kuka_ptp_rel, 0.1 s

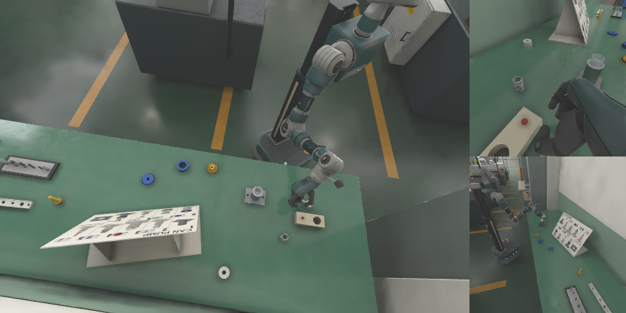R joints 10 22 22 106 -23 -94 96, 468 -530 859, 51 -23 -83, -42 -91 0, 17, tips 17 23 106, 17 67 107, 6 43 74, -10 40 66, -22 39 59. Torso joints 659. Base. Camera 493 -955 1753, -36 31 -88, 53 84 8

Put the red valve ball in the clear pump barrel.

PTP_REL {A1 0.21, A2 -0.09, A3 -0.17, A4 -0.30, A5 -0.21, A6 -0.11, A7 0.10}
GRIP(14.2)
SET_thumb({thumb_x -1.0, thumb_y -2.8, thumb_z 0.0})
